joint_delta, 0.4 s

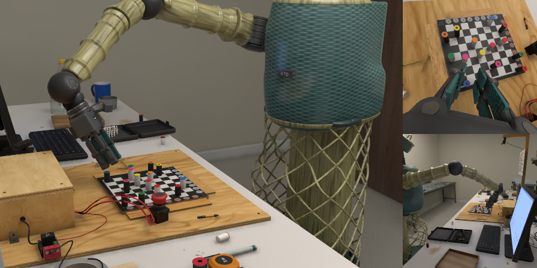R joints 108 14 31 58 -10 -73 60, 906 -119 81, -31 39 -87, 79 61 -1, 25. Torso joints 629. Camera 1755 967 562, -72 -63 -29, -66 75 1

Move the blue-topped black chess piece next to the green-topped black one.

R482502508496488513498487
